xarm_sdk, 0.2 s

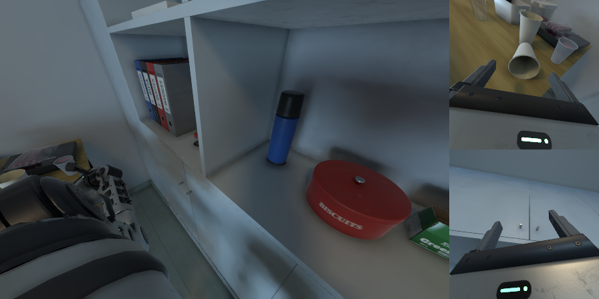R 83 -425 902, 23 -2 97, -50 -86 10, 97. L 51 786 78, -53 78 -34, 83 56 0, 110. Base. Head 38 35. Camera 109 54 536, 65 50 -57, 62 -79 0
right.set_servo_cartesian([83.3, -424.8, 902.0, 5.9, -11.8, 148.8])
right.set_gripper_position(751)
left.set_servo_cartesian([51.4, 786.3, 77.6, 179.9, -70.2, 124.3])
left.set_gripper_position(850)
base.move(0.0, 0.0, 0.0)
head.move(38.0, 35.0)

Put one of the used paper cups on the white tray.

left.set_servo_cartesian([51.0, 786.7, 65.8, 179.8, -70.2, 124.4])
